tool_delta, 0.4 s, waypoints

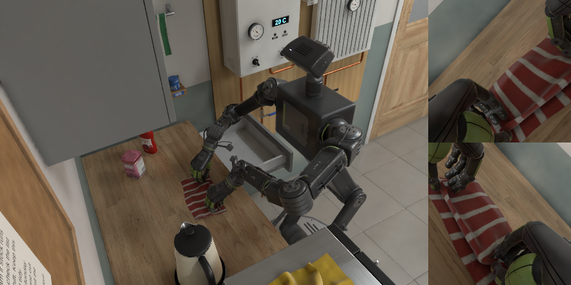R -148 1075 1079, -6 100 -8, -66 -10 -74, 0, tips 18 46 119, 21 60 124, 4 58 123, -13 59 122, -27 61 110. L -92 1073 922, -10 100 -2, 98 10 18, 15, tips 15 -32 124, 21 -62 125, 4 -61 125, -13 -60 122, -28 -62 109. Base. Camera 2002, -6 62 78, 100 9 0

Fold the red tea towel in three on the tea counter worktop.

R500502500500500500500t501514495i499485496m501494499r500496500l500496500 L500497500500500500486t500494500i500507500m500508500r500509500l501509500 B500500500
